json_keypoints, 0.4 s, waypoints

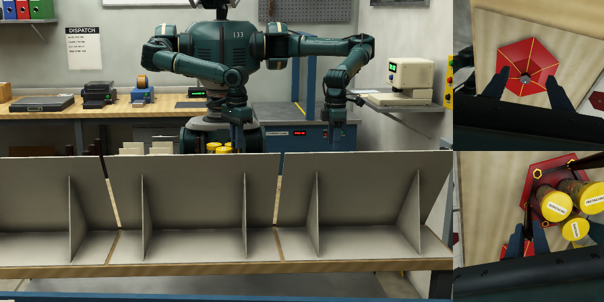R 503 40 189, -1 0 -100, -86 -50 1, 15. L 450 358 171, 0 0 -100, 100 -1 0, 62. Base. Camera 2002 -12 597, -96 1 -28, 2 100 -1
{"right": {"points": [503.6, 40.1, 309.5, 518.2, 48.8, 189.4, 487.8, 31.1, 189.6]}, "left": {"points": [450.1, 357.7, 291.1, 491.0, 357.6, 171.0, 408.5, 358.2, 171.2]}, "base": [0.0, 0.0, 0.000]}

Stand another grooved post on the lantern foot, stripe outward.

{"right": {"points": [503.6, 40.6, 299.1, 511.6, 45.1, 179.0, 494.2, 35.0, 179.2]}, "base": [-0.1, 0.2, 0.000]}
